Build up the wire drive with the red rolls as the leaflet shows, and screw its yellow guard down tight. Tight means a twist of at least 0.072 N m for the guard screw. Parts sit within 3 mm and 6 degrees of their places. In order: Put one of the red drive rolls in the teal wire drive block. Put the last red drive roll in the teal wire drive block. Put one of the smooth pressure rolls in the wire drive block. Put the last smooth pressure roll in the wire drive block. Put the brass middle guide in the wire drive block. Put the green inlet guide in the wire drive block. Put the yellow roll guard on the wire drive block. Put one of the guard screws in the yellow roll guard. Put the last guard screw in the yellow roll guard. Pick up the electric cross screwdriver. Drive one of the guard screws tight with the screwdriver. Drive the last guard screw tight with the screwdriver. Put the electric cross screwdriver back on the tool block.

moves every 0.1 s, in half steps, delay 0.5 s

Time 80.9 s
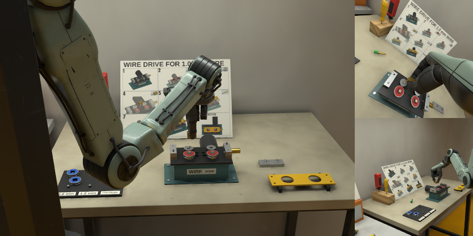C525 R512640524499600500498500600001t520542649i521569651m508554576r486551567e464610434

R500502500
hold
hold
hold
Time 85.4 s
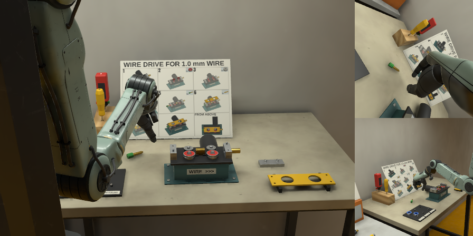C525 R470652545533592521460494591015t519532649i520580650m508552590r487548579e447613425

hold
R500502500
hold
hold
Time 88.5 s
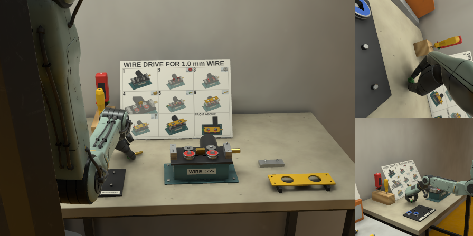C525 R455671549540586531446494584004t518538649i521571651m508552590r487548579e445614422

Rt503515496m500500496r500500497
Rt503513497i502488496m500500496r500500497
Rt503515496i502487495m500500496r500501497
Rm500500496r500501497
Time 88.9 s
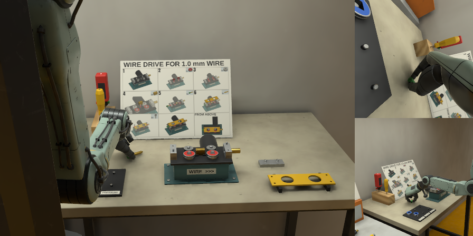C525 R455671549540586531446494584002t518540648i521570650m508552586r487548576e445614422

R500500500m500500496r500501497
R500484500m500501497
R501466498t503513496i502489496r500501498
R509448489502508501500t502508498i501493498m500501498r500502498
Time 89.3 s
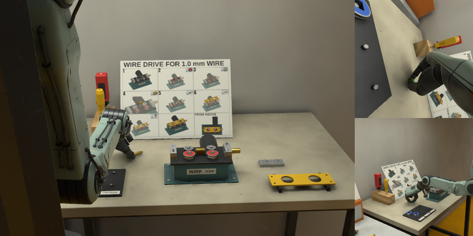C525 R455671549540586531446494584002t518540648i521570650m508552581r487549572e445614422

R518440474500516500500t502506498i501495498m500501499
R528454461500524497500t502507498i501494498r500501500
R536474452500532497500t502509498i501492498
R538484448500536497500t502510497i501490497
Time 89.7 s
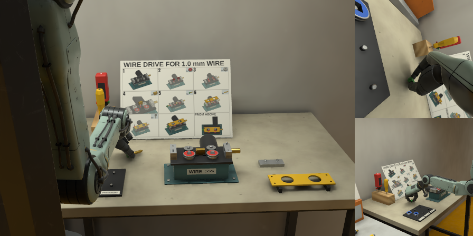C525 R455667548540586531446494584003t518540648i521570650m508553577r487550569e445614422

R539488447500536497500t502512497i502488496
R538488448501534496500t502513496i502487495
R537486450501534496500t502515496i502486495
R530488455500530497500
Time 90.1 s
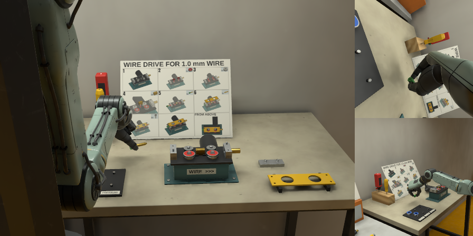C525 R461658540545586524461494592004t518540648i522571650m509554576r487552568e444614414

R524490466500524497500
R517494478500516497500
R511498486500510497500
R506498492t502510497i502491497
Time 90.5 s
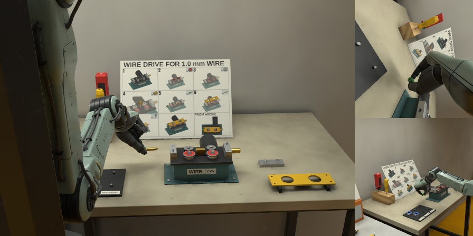C525 R470655528551585512487494599003t518540648i521570650m509554576r487552568e444614406

Rt502506498i501495498
R500500500
Rm500500501
Rt501506499i501494499
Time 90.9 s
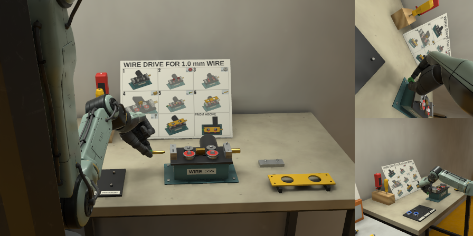C525 R474653522553585506500494600003t518540648i521570650m509554576r487552568e443614403

hold
hold
hold
hold
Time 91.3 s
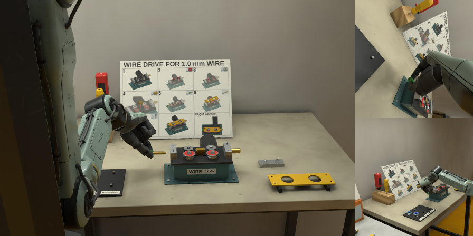C525 R475653522553584505500494600004t519540648i522571649m509554576r487552568e443614403

R508500499500498497500
R516500500
R517500498500498497500
R517500498
R518500499
